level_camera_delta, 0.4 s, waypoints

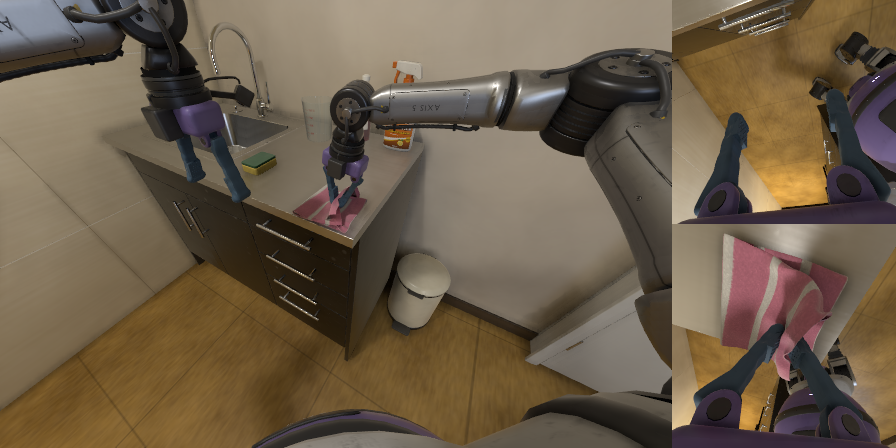R 6 311 437, -12 99 7, 86 14 -49, 2. L -196 194 320, 0 100 1, 86 0 -51, 98. Camera 1263, 0 66 75, 100 0 0

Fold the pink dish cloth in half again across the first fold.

R500500500500500500498 L500500500
